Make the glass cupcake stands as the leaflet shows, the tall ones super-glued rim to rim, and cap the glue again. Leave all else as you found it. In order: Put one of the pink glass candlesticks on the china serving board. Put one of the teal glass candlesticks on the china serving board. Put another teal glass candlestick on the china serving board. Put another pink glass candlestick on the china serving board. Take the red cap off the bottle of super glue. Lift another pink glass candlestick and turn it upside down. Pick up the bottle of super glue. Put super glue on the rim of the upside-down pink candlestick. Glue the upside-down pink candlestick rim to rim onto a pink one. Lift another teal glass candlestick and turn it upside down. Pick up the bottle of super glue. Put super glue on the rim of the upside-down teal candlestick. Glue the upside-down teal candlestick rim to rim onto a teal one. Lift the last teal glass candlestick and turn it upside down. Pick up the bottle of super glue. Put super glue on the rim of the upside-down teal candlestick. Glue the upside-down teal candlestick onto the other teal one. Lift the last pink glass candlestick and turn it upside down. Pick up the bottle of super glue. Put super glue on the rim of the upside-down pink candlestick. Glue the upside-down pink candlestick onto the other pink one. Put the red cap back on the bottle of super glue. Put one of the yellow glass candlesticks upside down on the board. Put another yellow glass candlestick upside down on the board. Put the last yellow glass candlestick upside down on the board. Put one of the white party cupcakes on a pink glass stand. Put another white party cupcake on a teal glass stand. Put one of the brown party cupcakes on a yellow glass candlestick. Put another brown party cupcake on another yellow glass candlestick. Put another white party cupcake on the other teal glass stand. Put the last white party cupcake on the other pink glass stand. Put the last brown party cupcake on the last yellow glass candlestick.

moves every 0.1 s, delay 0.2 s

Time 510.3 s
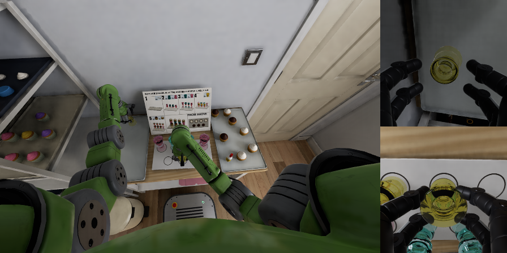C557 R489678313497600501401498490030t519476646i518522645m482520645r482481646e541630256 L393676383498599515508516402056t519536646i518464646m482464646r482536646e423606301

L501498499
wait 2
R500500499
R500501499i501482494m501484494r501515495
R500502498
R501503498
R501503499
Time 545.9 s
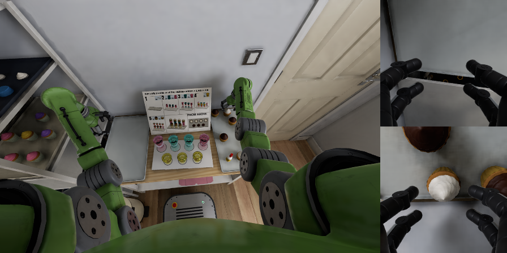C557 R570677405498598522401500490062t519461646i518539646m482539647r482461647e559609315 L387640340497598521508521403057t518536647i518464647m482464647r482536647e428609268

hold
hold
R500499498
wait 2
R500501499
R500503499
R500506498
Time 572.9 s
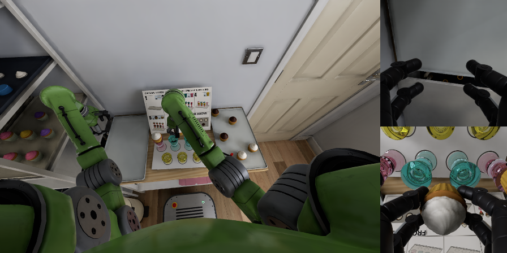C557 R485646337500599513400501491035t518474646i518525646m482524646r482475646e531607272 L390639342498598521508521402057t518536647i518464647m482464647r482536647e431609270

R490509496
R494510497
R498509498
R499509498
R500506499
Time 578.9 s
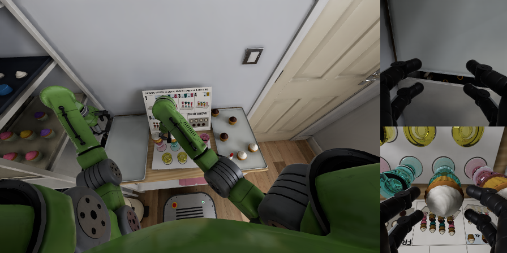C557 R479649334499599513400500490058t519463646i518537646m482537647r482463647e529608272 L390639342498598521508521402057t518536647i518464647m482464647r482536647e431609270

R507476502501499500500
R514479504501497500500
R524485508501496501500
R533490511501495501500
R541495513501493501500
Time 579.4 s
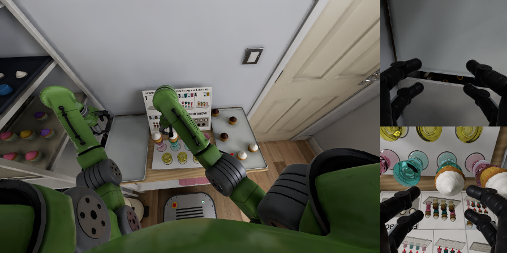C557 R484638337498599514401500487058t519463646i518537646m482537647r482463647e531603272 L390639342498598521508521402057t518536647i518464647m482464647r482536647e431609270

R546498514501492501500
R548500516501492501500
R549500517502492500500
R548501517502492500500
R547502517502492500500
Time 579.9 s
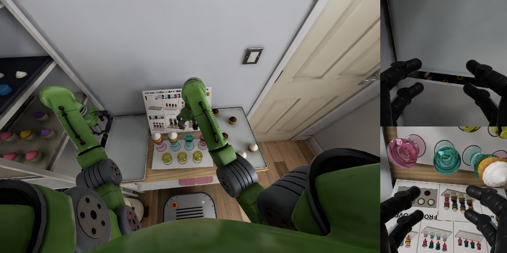C557 R507637345493599516404498473058t519463646i518537646m482537647r482463647e540606271 L390639342498598521508521402057t518536647i518464647m482464647r482536647e431609270

R547503516502493500500
R548503517502493500500
R547504517502493501500
R546505517502493501500
R546506517502493500500
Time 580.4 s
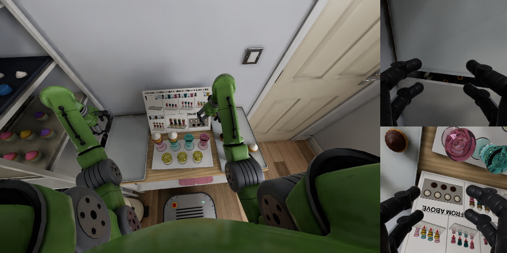C557 R532638355489598517409497460058t519463646i518537646m482537647r482463647e547609274 L390639342498598521508521402057t518536647i518464647m482464647r482536647e431609270

R545507517502493500500
R545508517502493500500
R545508518502493500500
R542507518502494500500
R537507519502494500500
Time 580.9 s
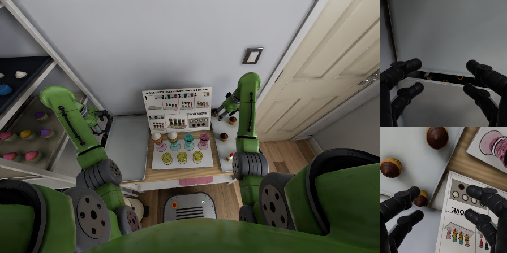C557 R556643364485597518415497448058t519463646i518537646m482537647r482463647e555611282 L390639342498598521508521402057t518536647i518464647m482464647r482536647e430609270

R526511522502495500500
R514515525502497500500
R502517528
R493518530
R488518531
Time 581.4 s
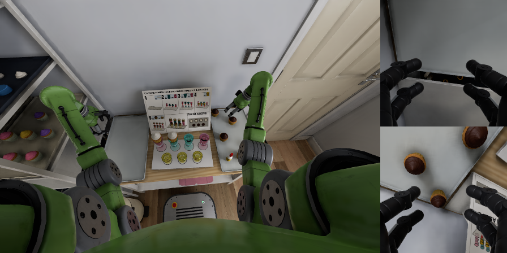C557 R567649377483597518419497441058t519463646i518537646m482537647r482463647e560611293 L390639342497598521508521402057t518536647i518464647m482464647r482536647e430609270

R487518532
R487518532
R486519531
R486518528
R486517523
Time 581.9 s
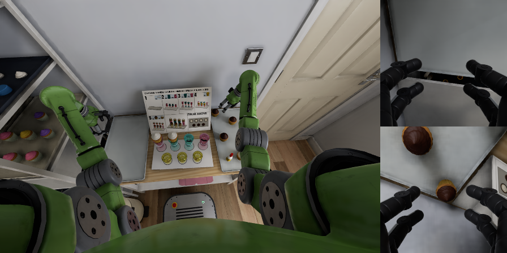C557 R562660394483597518419497441058t519463646i518537646m482537647r482463647e560609306 L390639342497598521508521402057t518536647i518464647m482464647r482536647e430609270

R487516516
R487516511
R488515506
R489514503
R490514501
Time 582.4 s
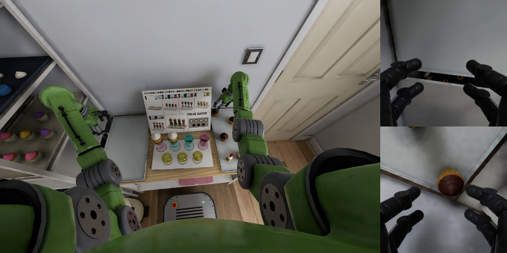C557 R556669403483597519419497441058t519463646i518537646m482537647r482463647e557607313 L390639342497598521508521402057t518536647i518464647m482464647r482536647e430609269

R491511501
R494508501
R496505500
hold
hold
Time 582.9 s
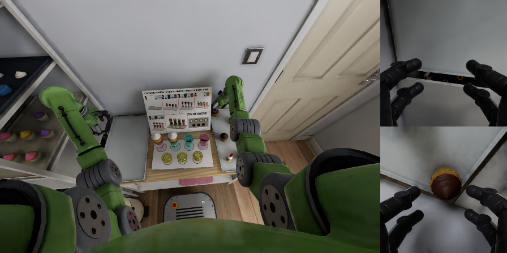C557 R552674404483597519419498441058t519463646i518537646m482537647r482463647e555608314 L390639342497598521508521402057t518536647i518464647m482464647r482536647e431609270

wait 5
R499500498t500498500i500502500m500502500r500498500
R499502498
R499505498
R499508499
R499511499
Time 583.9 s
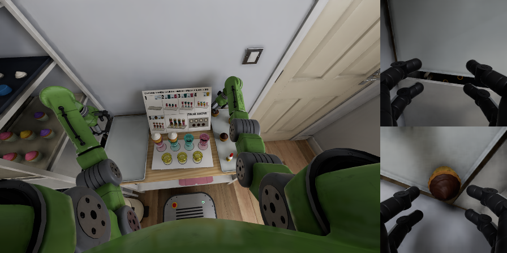C557 R551675404483597519419498441061t519461646i518538646m482538647r482462647e555608314 L390639342497598521508521402057t518536647i518464647m482464647r482536647e430609270

R499512499
R498514498
R499514498
R500514498
R500513498
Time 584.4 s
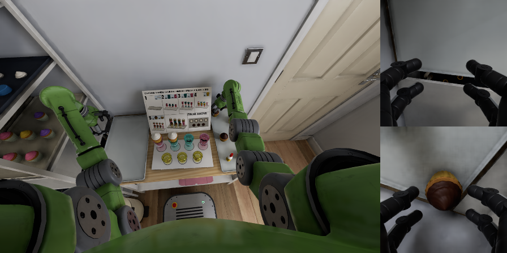C557 R550682404483597519419497441061t519461646i518539646m482539647r482461647e555609315 L390639342497598521508521402057t518536647i518464647m482464647r482536647e430609270

R500512498
R500509499
R500506499
R500504498
hold
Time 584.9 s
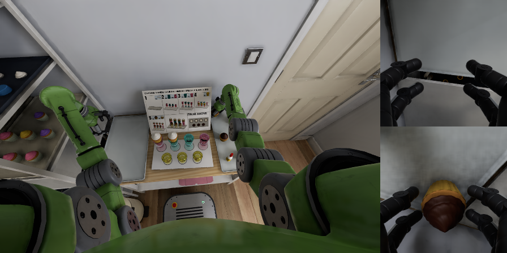C557 R550689404483597519419498441061t519461646i518539646m482539647r482461647e555609316 L390639342497598521508521402057t518536647i518464647m482464647r482536647e430609270

R500499499
hold
hold
Rt500503500i500497500m500497500r500503500
Rt500505500i500495500m500495500r500505500
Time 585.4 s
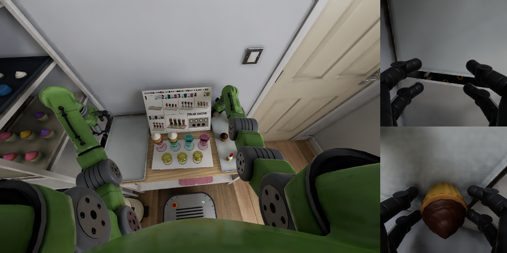C557 R550689404483597519419498441061t519462646i518538646m482538647r482462647e555609316 L390639342497598521508521402057t518536647i518464647m482464647r482536647e430609270

Rt500505500
Rt500505500i500495500m500495500r500505500
Rt500505500i500495500m500495500r500505500
Rt500505500i500495500m500495500r500505500
Rt500505500i500495500m500495500r500505500
Rt500505500i500495500m500495500r500505500
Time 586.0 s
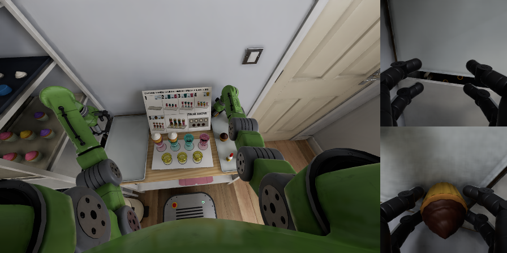C557 R550689404483597519419498441046t519470647i518531647m482531647r482469647e555609316 L390639342497598521508521402057t518536647i518464647m482464647r482536647e430609270

Rt500505500i500495500m500495500r500505500
Rt500505500i500495500m500495500r500505500
Rt500499500i500501500m500499500r500502500
Rt500503499i500495499m500494499r500505499
Rt500506498i500491497m500490497r500509497
Rt500505499i500493498m500493498r500506498
Rm500495498
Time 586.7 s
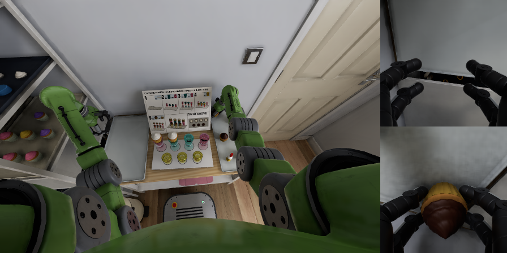C557 R550689404483597519419498441036t519474647i518527646m482526647r482474647e555609316 L390639342497598521508521402057t518536647i518464647m482464647r482536647e430609270

Ri500495499
hold
hold
hold
hold
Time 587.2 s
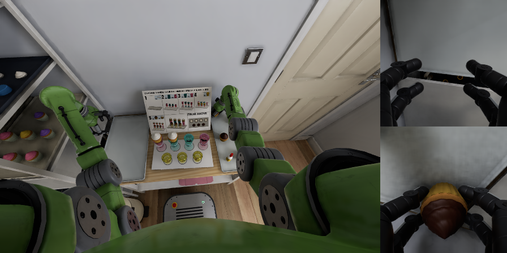C557 R550689404483597519419498441036t519474647i518526646m482525646r482474646e555609316 L390639342497598521508521402057t518536647i518464647m482464647r482536647e430609270

R500498498
R500496498
R500494499
R501493499
R501491499
R501489498
R502486497
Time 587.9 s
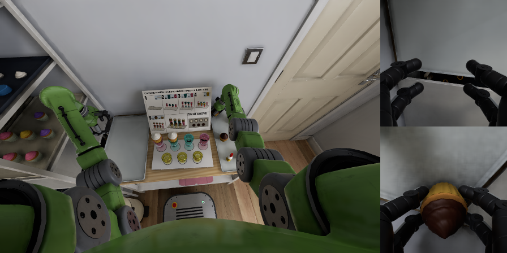C557 R550687404483597519419498441036t519474647i518526646m482525646r482474646e555609315 L390639342497598521508521402057t518536647i518464647m482464647r482536647e430609270

R504482497
R506479496
R508475495
R509474494t500505498i500493498m500494499r500507498
R510473494t500506498i500492498m500493499
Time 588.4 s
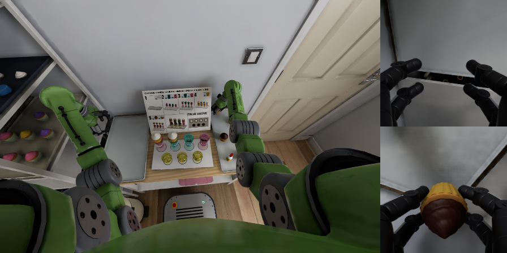C557 R553677402483597520419498441036t519474647i518526646m482525646r482474646e556610313 L390639342498598521508521402057t518536647i518464647m482464647r482536647e431609270

R510474492r500508498
R510475489500501500500
R510477481500503500500
R511477474499504500500
R513478469499505501500
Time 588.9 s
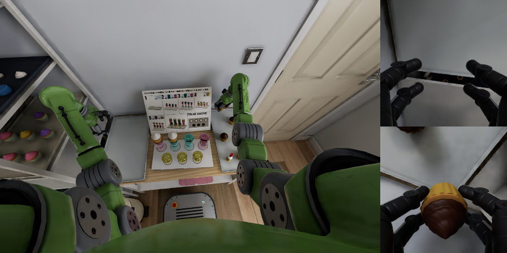C557 R558664397484597520418498443035t519475646i518526646m482525646r482475646e558610307 L390639342498598521508521402057t518536647i518464647m482464647r482536647e430609270

R513479467499506501500
R513480465499507500500
R511481464499507500500
R506483466499506500500
R500486469499506500500
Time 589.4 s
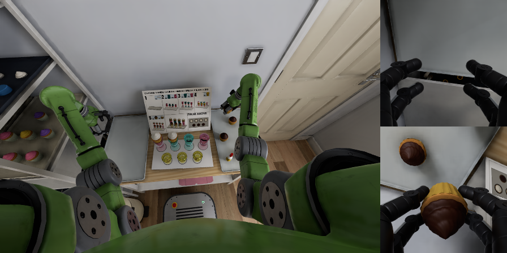C557 R564653380486596522412498453035t519475646i518526646m482525647r482475646e558613293 L390639342498598521508521402057t518536647i518464647m482464647r482536647e430609270

R489489474499506500500
R478492477499506501500
R469495480499505501500
R463498482499505500500
R461500483499505500500
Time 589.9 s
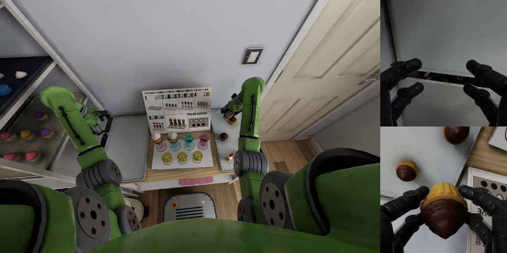C557 R557648367489596524407498463035t519475646i518526646m482525647r482475646e554615281 L390639342497598521508521402057t518536647i518464647m482464647r482536647e430609270

R461499482499505501500
R463499481499505501500
R464498481500505501500
R465498480500505500500
R467498478499504500500t499504499i500493498m500494498r500506499
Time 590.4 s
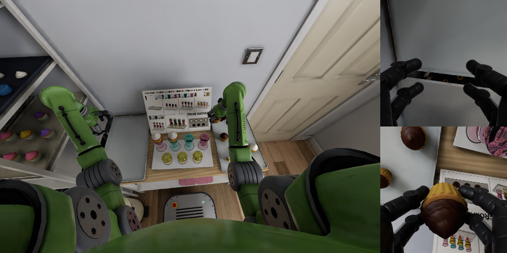C557 R535648357491597524404498473035t519475646i518526646m482525647r482475646e548616271 L390639342497598521508521402057t518536647i518464647m482464647r482536647e431609270

R469499475i500494499m500495499r500505499
R471499474500501501500i500493499m500494499
R473500471t500505498i500492498m500493498r500507498
R475500468t500506499
R476500468
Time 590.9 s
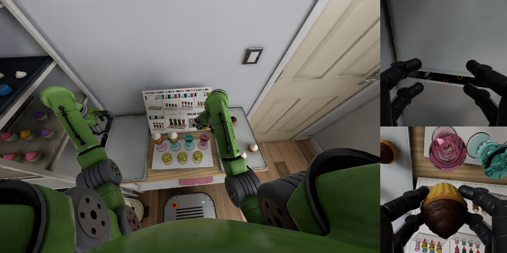C557 R520647345492597525403499476036t518475646i518526646m482525647r482475646e546616262 L390639342498598521508521402057t518536647i518464647m482464647r482536647e431609270

R476500468
R476500469
R476500469
R476502471
R475503474
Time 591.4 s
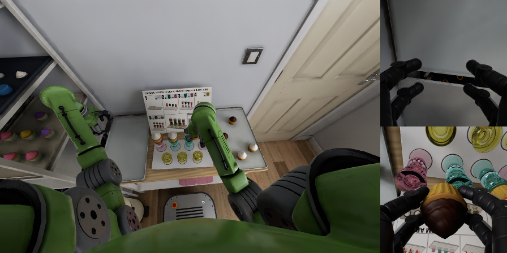C557 R507647329492597525403498476035t518475647i518526646m482525646r482475646e548615252 L390639342498598521508521402057t518536647i518464647m482464647r482536647e431609270

R473506477t500505498i500493498m500495499r500506499
R471508481t500504498i500494498r500505499
R470510484t500504499i500494499m500496499r500504499
R469510486r500505499
R468511487t500505499i500493499m500495499r500506499
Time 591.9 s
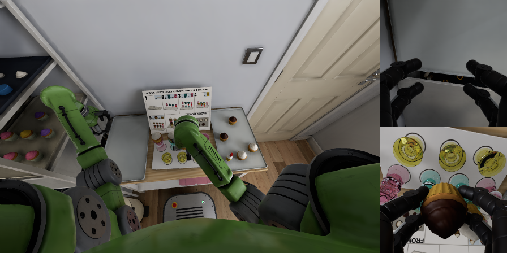C557 R492651318492597525403499476035t519475646i518526646m482525646r482475646e548615251 L390639343497598521508521402057t518536647i518464647m482464647r482536647e430609271

R468511488i500492498m500493498
R472512490r500507499
R476512491
R481513493t499506498
R484514495
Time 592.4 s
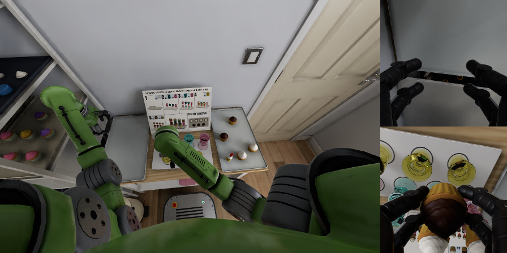C557 R476657313493597524403499476035t519475646i518526646m482525646r482475647e541616255 L390639342497598521508521402057t518536647i518464647m482464647r482536647e431609270

R489514498
R492513500
R495514500t500505499i500493498m500495499r500506498
R497513500t500504499i500494499m500496500r500505499
R498510499i500495499r500504499
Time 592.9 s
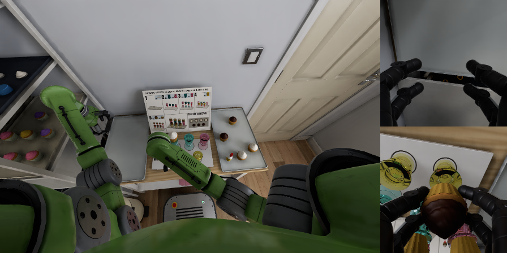C557 R470665312492597524403498476035t518475646i518526646m482525646r482475647e538619256 L390639342498598521508521402057t518536647i518464647m482464647r482536647e431609270

R500508499
R501505499
R501503499
hold
hold
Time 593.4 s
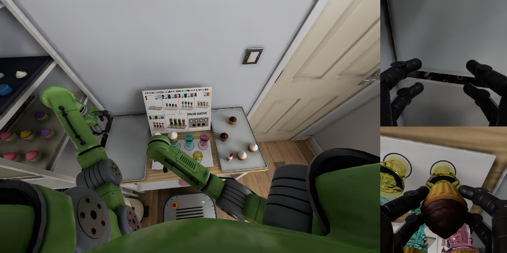C557 R469669312492597524403498476036t518475646i518526646m482525647r482475647e538620256 L390639342498598521508521402057t518536647i518464647m482464647r482536647e431609270

hold
hold
hold
R502500499
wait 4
R501501500
R501502500
R501503499
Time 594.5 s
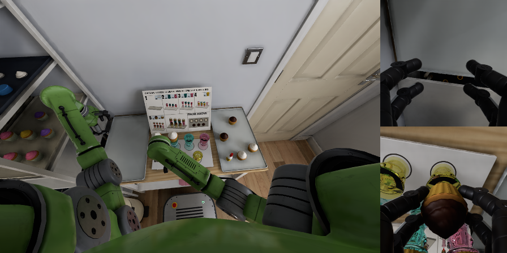C557 R469670312492597524403498476036t518475646i518526646m482525647r482475647e538620256 L390639342498598521508521402057t518536647i518464647m482464647r482536647e431609270

R501502499
R501502499
R500501499
R500501499
R501502500
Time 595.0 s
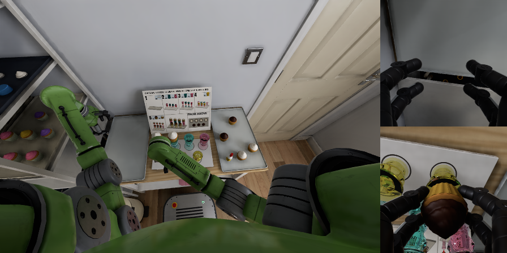C557 R470672312492597524403498476036t518475646i518526646m482525647r482475647e538621256 L390639342498598521508521402057t518536647i518464647m482464647r482536647e431609270

R501502500
R501501499
R501501498
R501499499
hold
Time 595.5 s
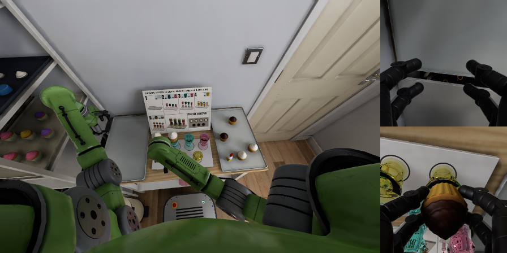C557 R469672312492597524403498476035t518475646i518526646m482525647r482475647e538621256 L390639342498598521508521402057t518536647i518464647m482464647r482536647e431609270

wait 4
Rt500502499i500496499m500496499r500503499
Rt500501500i500499500m500499500r500501500
Rt500499500i500501500m500501500r500499500
Rt500499500i500502500m500502500r500499500
Rt500498500i500502500m500502500r500498500
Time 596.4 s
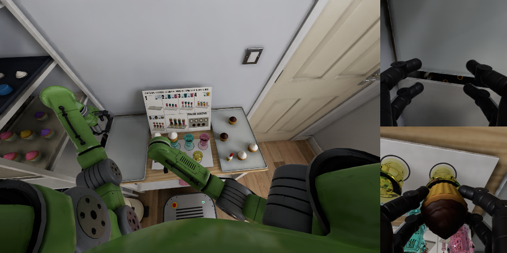C557 R469672312492597524403498476037t519474646i518527646m482526647r482474647e538621256 L390639342498598521508521402057t518536647i518464647m482464647r482536647e431609270

Rt500497500i500503500m500503500r500497500
Rt500494500i500506500m500507500r500493500
Rt500489500i500511500m500511500r500489500
Ri500508500
hold
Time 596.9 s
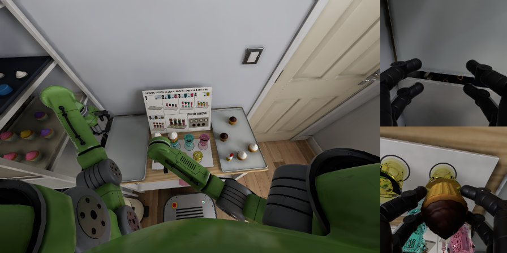C557 R469672312492597524403498476047t519469646i518532647m482531647r482469647e538621256 L390639342498598521508521402057t518536647i518464647m482464647r482536647e431609270

Ri500502500r500497500
hold
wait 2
R501498499t500498500i500502500m500502500r500498500
R501497499
R501494499
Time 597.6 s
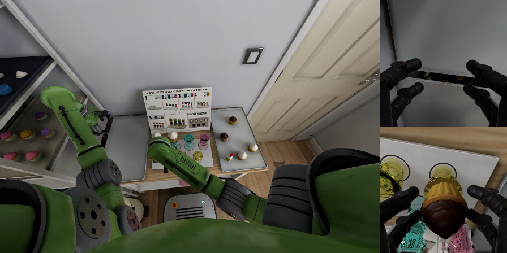C557 R469672312492597524403498476062t519461646i518539647m482539647r482461647e538621256 L390639342498598521508521402057t518536647i518464647m482464647r482536647e431609270

R501491499
R501489499
R501488498
R501485498
R501482499
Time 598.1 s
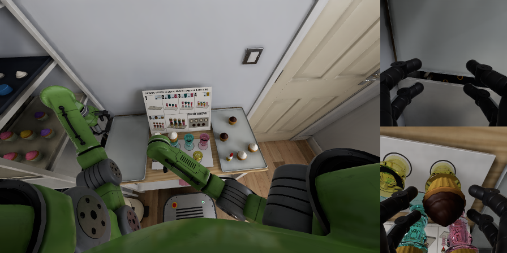C557 R469668312492597524403498476065t519460646i518540647m482540647r482460647e538620256 L390639342498598521508521402057t518536647i518464647m482464647r482536647e431609270

R501479500
R502476500
R506475501
R511477502499501500500
R521482505499502499500
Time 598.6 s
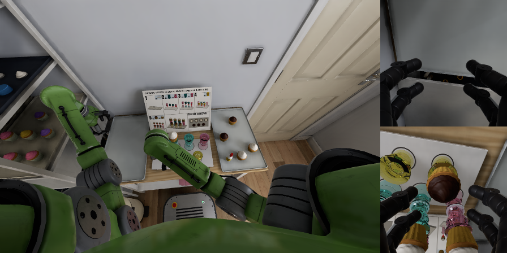C557 R470657312492597524403498476065t519460646i518540647m482540647r482460647e538615257 L390639342498598521508521402057t518536647i518464647m482464647r482536647e431609270

R530487508498504499500
R538491510498505499500
R543493512498505499500
R545495514498505499500
R545495516497505499500
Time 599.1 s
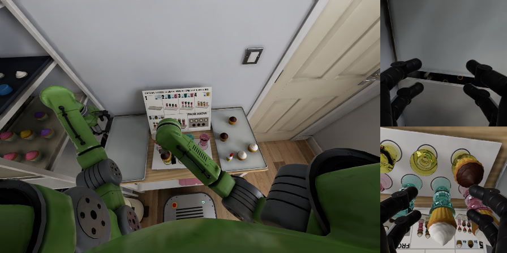C557 R486650317494597522402498482065t519460646i518540647m482540647r482460647e544613254 L390639342498598521508521402057t518536647i518464647m482464647r482536647e431609270

R543496520497505498500
R539497525498505498500
R535499531499505499500
R532500535499504499500
R531500536498504499500
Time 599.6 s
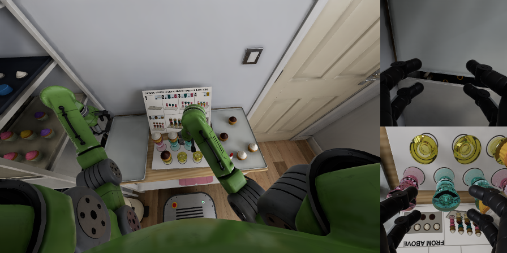C557 R507648329497598518400498491065t519460646i518540647m482540647r482460647e546612256 L390639343498598521508521402057t518536647i518464647m482464647r482536647e430609271

R530499536499504499500
R531500536499504499500
R531503534499504499500
R533504532500503499500
R535506529500503499500
